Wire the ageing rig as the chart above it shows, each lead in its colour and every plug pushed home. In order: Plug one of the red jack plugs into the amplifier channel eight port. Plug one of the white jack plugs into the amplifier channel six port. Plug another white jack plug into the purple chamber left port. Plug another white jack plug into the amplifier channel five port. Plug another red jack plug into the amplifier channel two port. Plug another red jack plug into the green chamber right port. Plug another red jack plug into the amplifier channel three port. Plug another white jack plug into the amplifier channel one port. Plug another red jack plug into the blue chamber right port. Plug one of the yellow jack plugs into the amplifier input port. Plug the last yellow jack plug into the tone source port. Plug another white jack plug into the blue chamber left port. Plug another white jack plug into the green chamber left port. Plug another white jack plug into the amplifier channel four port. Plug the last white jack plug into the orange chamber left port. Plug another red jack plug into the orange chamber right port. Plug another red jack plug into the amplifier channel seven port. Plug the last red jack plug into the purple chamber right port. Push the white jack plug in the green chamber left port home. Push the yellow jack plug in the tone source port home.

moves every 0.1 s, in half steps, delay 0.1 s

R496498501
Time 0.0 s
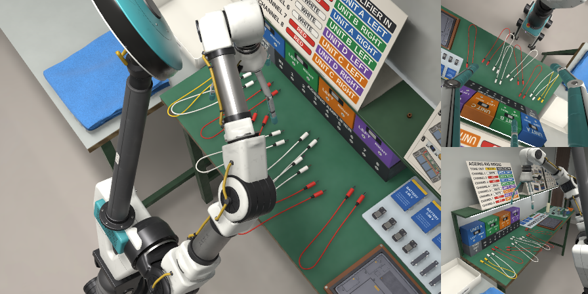C562 R489872478499600500444500583175t500404700i583548700m417548700e484842397

B495501500
B482503500
B467506500
B457508501
B455509501
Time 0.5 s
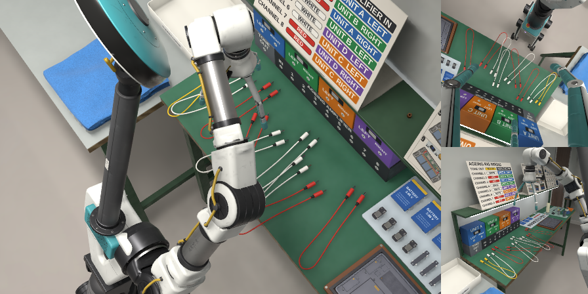C562 R480872474499600500444499583175t500404700i583548700m417548700e477842395

B461508500
B475505500
hold
hold
hold
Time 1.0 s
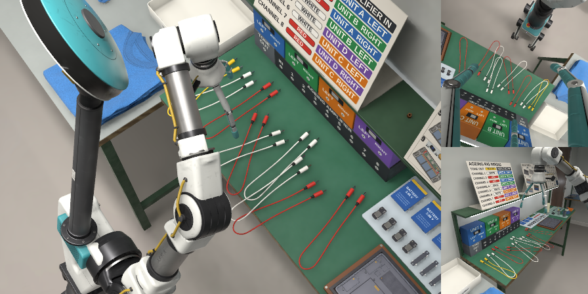C562 R466872470500600500444500583175t500404700i583548700m417548700e462842388

hold
hold
hold
hold
hold
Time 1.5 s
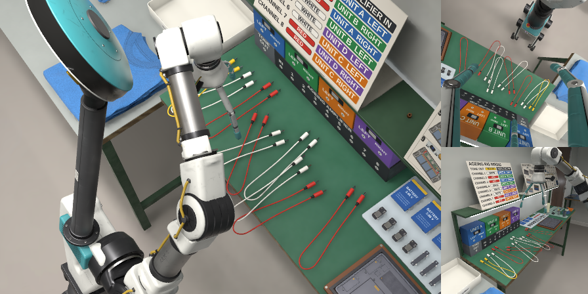C562 R467872469499600500444500583175t500404700i583548700m417548700e462842388

hold
Rt500504499i496498499m504498499
Rt500517503i484491504m516491504
Rt500528507i476486507m524486507
Rt500528505i476486505m524486505
Rt500528503i475486503m525486503
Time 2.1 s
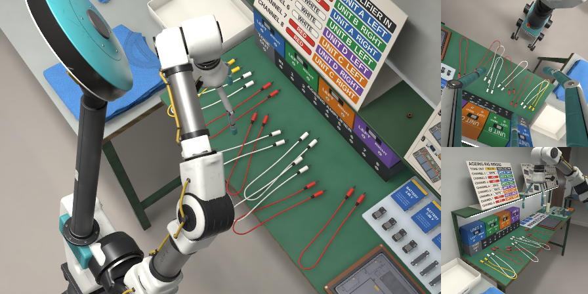C562 R467872469499600500444500583136t500426705i565537705m435537705e462842388

Rt500528501i475486501m525486501
Rt500528500i476486500m524486500
Rt500528498i476486498m524486498
Rt500524496i478487496m522487496
Rt500518495i483490495m517490495
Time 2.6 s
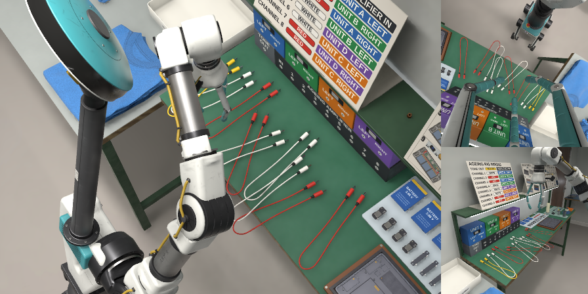C562 R467872469499600500444500583047t500471705i527515705m473515705e462842388

Rt500512495i488493495m512493495
Rt500506497
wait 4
R494496500
hold
hold
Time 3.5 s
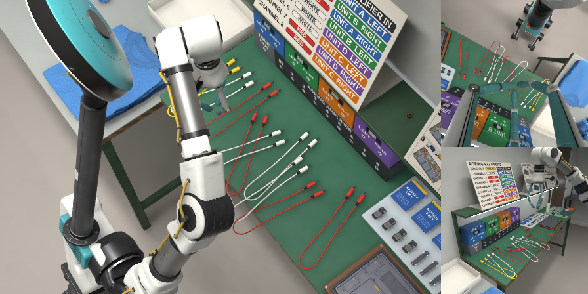C562 R467872469499600500444500583013t500487699i511507699m489507699e462842388

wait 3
R497500503
R500504506503504501500
R502508512506506500500
R508512516509508501500e528518495
R509516520511510503500e536524494
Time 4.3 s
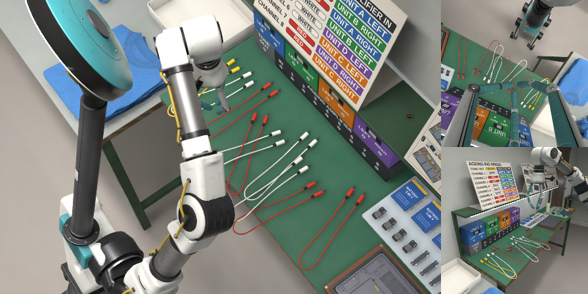C562 R467872470499600501445498584013t500487699i511507699m489507699e463842388

R513520525516514503500e546530493
R512522530518516504500e547532489
R513522532523518505500e553534487
R514522535525522506500e558542483
R515522539528524510500e563550479
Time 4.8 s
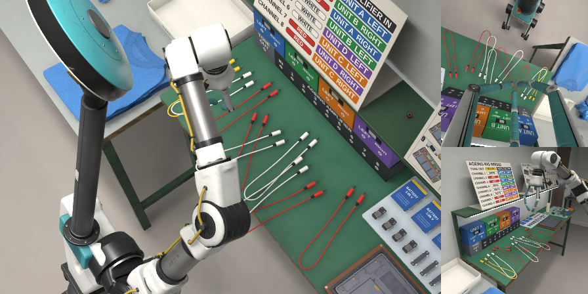C562 R470877477497599514455487588013t500487699i511507699m489507699e471847386

R516520541534526512500e566556476
R515514544537528515500e568564471
R514506542542530518500e569568467
R513498540546532523500e570576462
R513488534549534526500e570586456
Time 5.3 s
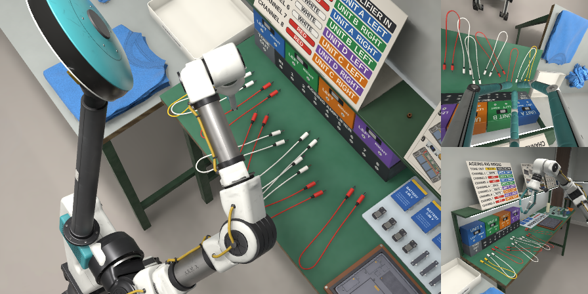C562 R474881486494593536473464589013t500487699i511507699m489507699e485859380

R513476527552534531500e567592448
R512462517556532534500e563598443
R512446504561532539500e559604436
R518436490564530540500
R527430474566528541500e544614424
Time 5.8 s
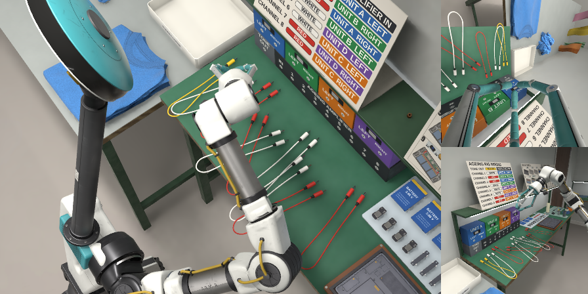C562 R477873495490566575511426567013t500487699i511507699m489507699e499878368

R535424459568526539500e537620420
R546424442570524534500e526622413
R559432432570522525500e512616403
R566442419566520516500
R565458415561520505500
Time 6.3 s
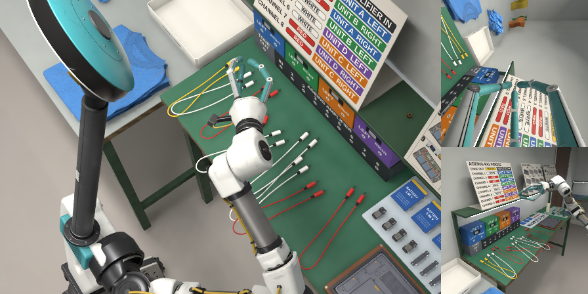C562 R487854487497517599542411516013t500487699i511507699m489507699e505902350

R556472414552518493500e479588398
R539486413545516483500e470578398
R519496411540512474500e460568398
R498504412533508466500e453562396
R477508413528508457500e445548398
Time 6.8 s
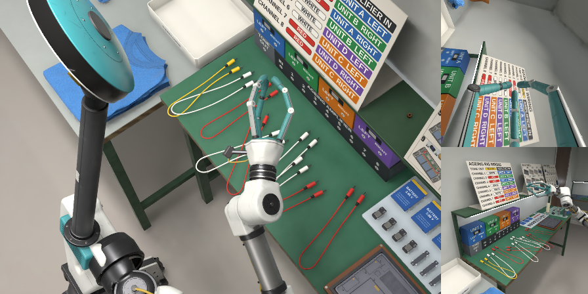C562 R500845467510477597537410475013t500487699i511507699m489507699e500921328

R458510413521508449500e439538398
R446512419512508441500e434524404
R437512426506508435500e432510409
R433514438498510431500
R434524454491512427500
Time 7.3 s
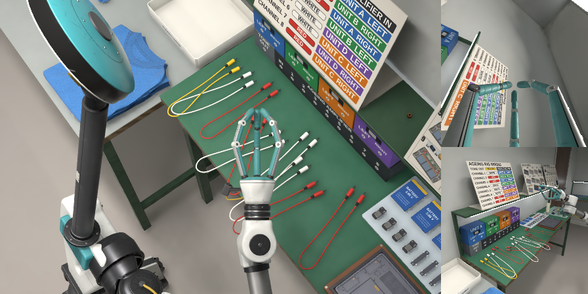C562 R491846447503461592498408461013t500487699i511507699m489507699e487927307

R432536472484512425500e437468439
R431552489475510424500e443458449
R436574504467508425500e447452454
R442594515458506425500
R450610521452504425500e460434473
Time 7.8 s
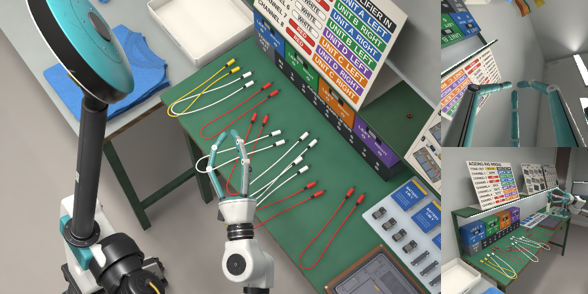C562 R476858441493476597445420476013t500487699i511507699m489507699e472919292

R460628524444502426500e465424484
R473640521441502429500e471422495
R487642513438500434500e476418504
R501644504437500437500e485422511
R515640495435498437500e492422520
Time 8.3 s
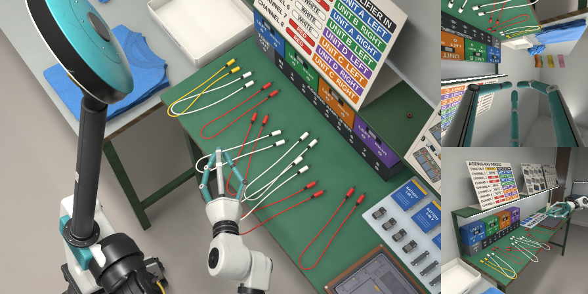C562 R468890444494521598410457504013t500487699i511507699m489507699e464901289

R527632487436498439500e499426528
R537620479439496442500e503430535
R545606477441496444500e509432539
R550592473444496447500e511434547
R554576473447496448500e517440551
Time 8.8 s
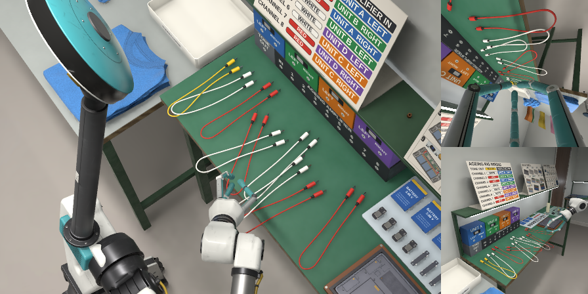C562 R476922440512563577401506510013t500487699i511507699m489507699e463884295

R556562477450496451500e521446552
R557548481454496452500e525454555
R556536485460496454500e525460555
R552522491465494457500e524466553
R549512496470494460500e523470549
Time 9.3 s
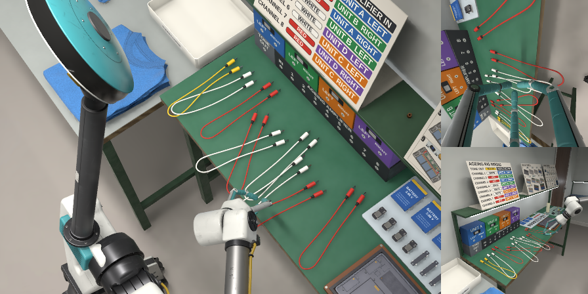C562 R491938433537578551410544497013t500487699i511507699m489507699e467871308

R545506502473494463500e525476551
R540502508478494465500e525482549
R535496511480494466500e526486546
R530494513484494470500e522490541
R524490515487494475500e519494538
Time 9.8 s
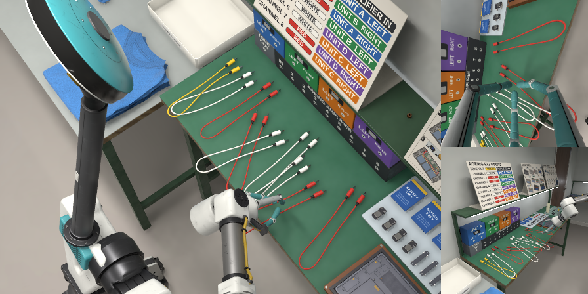C562 R503939432556574537426565482013t500487699i511507699m489507699e472864319

R520492516489496478500e521498533
R516490516492496482500e518500528
R511490513492496484500e516502522
R508492512496496487500e511502515
R505492509497498491500e509504509
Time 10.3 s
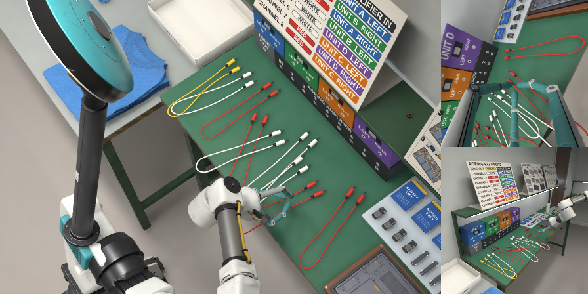C562 R509938435566567533439574473013t500487699i511507699m489507699e476862327

hold
R499496504
hold
hold
hold
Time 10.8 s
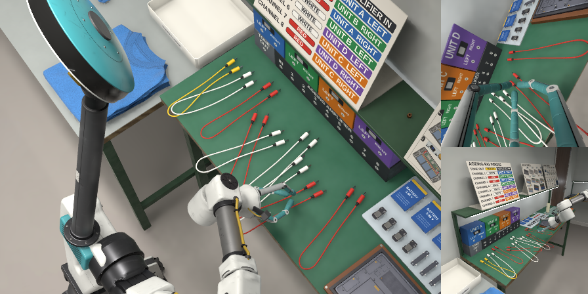C562 R510937436569565533442576471013t500487699i511507699m489507699e477861330

hold
R511514509
R527528516
R541542522
R544544523
R546544523
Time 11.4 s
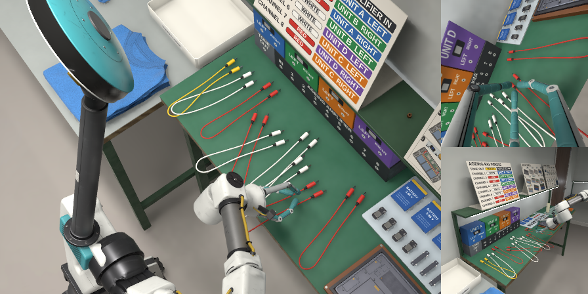C562 R515941438569565533442576471013t500487699i511507699m489507699e480862333

R544546525
R544550523
R537550522
R526544515
R513536508
